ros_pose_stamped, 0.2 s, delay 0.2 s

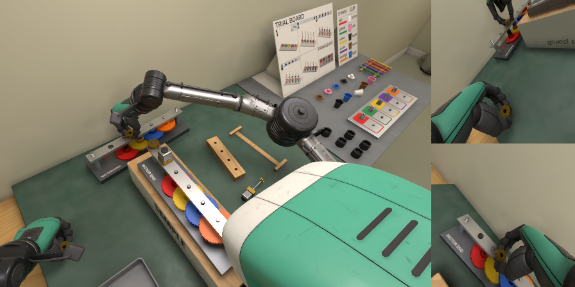R 715 47 91, 0 0 -100, 94 34 0, 20, tips 15 28 124, 24 63 125, 6 63 125, -10 41 57, -22 41 52. L 538 311 16, 0 0 -100, -92 39 0, 20, tips 15 -29 124, 24 -65 125, 6 -63 125, -10 -41 58, -21 -40 53. Base. Camera 201 189 621, 48 -46 -75, -62 -78 8
right_pose: {position: {x: 0.7153, y: 0.0468, z: 0.0909}, orientation: {x: 0.573, y: 0.820, z: 0.001, w: 0.001}}
right_gripper: {position: 0.0196}
right_thumb: {thumb_x: 0.0146, thumb_y: 0.0281, thumb_z: 0.1243}
right_index: {index_x: 0.0240, index_y: 0.0625, index_z: 0.1255}
right_middle: {middle_x: 0.0062, middle_y: 0.0629, middle_z: 0.1249}
right_ring: {ring_x: -0.0095, ring_y: 0.0414, ring_z: 0.0573}
right_little: {little_x: -0.0216, little_y: 0.0413, little_z: 0.0518}
left_pose: {position: {x: 0.5376, y: 0.3113, z: 0.0161}, orientation: {x: 0.552, y: -0.834, z: -0.001, w: 0.000}}
left_gripper: {position: 0.0200}
left_thumb: {thumb_x: 0.0154, thumb_y: -0.0286, thumb_z: 0.1244}
left_index: {index_x: 0.0239, index_y: -0.0646, index_z: 0.1248}
left_middle: {middle_x: 0.0059, middle_y: -0.0626, middle_z: 0.1252}
left_ring: {ring_x: -0.0098, ring_y: -0.0412, ring_z: 0.0583}
left_little: {little_x: -0.0211, little_y: -0.0404, little_z: 0.0526}
base: {forward: 0.0000, left: 0.0000, turn_left: 0.000}

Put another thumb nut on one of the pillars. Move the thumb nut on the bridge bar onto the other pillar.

right_pose: {position: {x: 0.7155, y: 0.0471, z: 0.1008}, orientation: {x: 0.573, y: 0.820, z: 0.001, w: 0.001}}
right_gripper: {position: 0.0047}
right_thumb: {thumb_x: 0.0167, thumb_y: 0.0442, thumb_z: 0.1193}
right_index: {index_x: 0.0222, index_y: 0.0530, index_z: 0.1231}
right_middle: {middle_x: 0.0062, middle_y: 0.0564, middle_z: 0.1224}
right_ring: {ring_x: -0.0105, ring_y: 0.0421, ring_z: 0.0562}
right_little: {little_x: -0.0214, little_y: 0.0416, little_z: 0.0512}
left_pose: {position: {x: 0.5373, y: 0.3115, z: 0.0263}, orientation: {x: 0.552, y: -0.834, z: -0.001, w: 0.000}}
left_gripper: {position: 0.0054}
left_thumb: {thumb_x: 0.0154, thumb_y: -0.0406, thumb_z: 0.1214}
left_index: {index_x: 0.0230, index_y: -0.0591, index_z: 0.1232}
left_middle: {middle_x: 0.0057, middle_y: -0.0565, middle_z: 0.1230}
left_ring: {ring_x: -0.0098, ring_y: -0.0421, ring_z: 0.0562}
left_little: {little_x: -0.0212, little_y: -0.0415, little_z: 0.0516}
base: {forward: -0.0001, left: 0.0000, turn_left: 0.000}
